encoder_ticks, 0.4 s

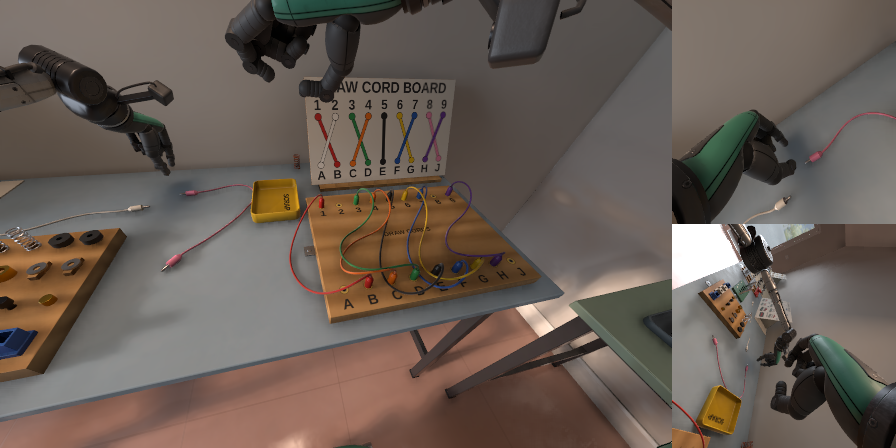R joints 126 55 -75 117 107 -47 -27, 500 -21 1102, 54 28 -79, -1 95 32, 13, tips 17 27 107, 17 67 107, 7 44 74, -10 40 66, -21 39 60. L joints 115 40 -96 65 78 -59 32, 748 260 885, 0 -1 -100, -100 -3 0, 12, tips 15 -28 124, 15 -66 125, 6 -43 74, -10 -41 66, -22 -39 60. Torso joints 129. Base. Camera 214 -18 1165, 71 -18 -69, -19 -98 6
3478,2676,1190,3377,3269,1509,1736,13,17,27,107,17,67,107,7,44,74,-10,40,66,-21,39,60,3356,2499,958,2783,2937,1374,2407,12,15,-28,124,15,-66,125,6,-43,74,-10,-41,66,-22,-39,60,129,0,0,2048

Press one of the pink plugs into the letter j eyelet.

3477,2677,1190,3377,3270,1509,1735,14,17,26,106,17,67,107,7,43,73,-10,40,66,-21,39,59,3345,2491,954,2778,2921,1382,2429,12,15,-27,125,14,-66,126,6,-43,74,-10,-41,66,-21,-39,60,129,0,0,2048
